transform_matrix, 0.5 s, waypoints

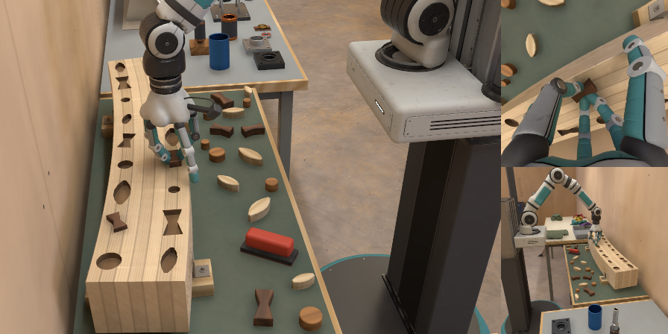R 579 101 164, 0 0 -100, 99 11 0, 8, tips 0 -16 147, 89 -29 145, 5 9 148, -6 9 145, -89 -29 145. Base. Camera 580 1144 826, -13 -82 -56, -99 15 0
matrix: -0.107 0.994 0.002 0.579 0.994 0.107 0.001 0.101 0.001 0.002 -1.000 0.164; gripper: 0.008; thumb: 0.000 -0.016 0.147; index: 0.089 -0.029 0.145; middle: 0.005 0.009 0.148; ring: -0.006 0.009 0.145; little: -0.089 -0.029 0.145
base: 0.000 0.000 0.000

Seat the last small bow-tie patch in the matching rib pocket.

matrix: -0.105 0.994 0.003 0.579 0.994 0.105 -0.003 0.101 -0.003 0.003 -1.000 0.160; gripper: 0.000; thumb: 0.000 -0.006 0.142; middle: 0.002 0.000 0.143; ring: -0.002 0.002 0.141; little: -0.090 -0.029 0.145
base: 0.000 0.000 -0.001
